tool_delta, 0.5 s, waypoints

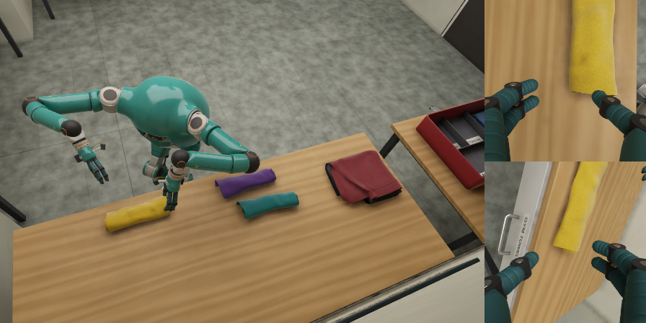R -509 1191 667, 43 71 -56, 56 -70 -45, 66, tips 0 -42 146, 12 41 147, -12 41 147. L -221 1203 580, -29 90 -32, -33 22 92, 66, tips 0 42 145, 12 -41 147, -12 -41 147. Base. Camera 2130, 7 83 55, 100 -8 0

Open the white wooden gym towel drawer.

R499499501500500500499t500499500i500500500m500500500 L501500501500500500499t500500500i500500500m500500500 B463582368
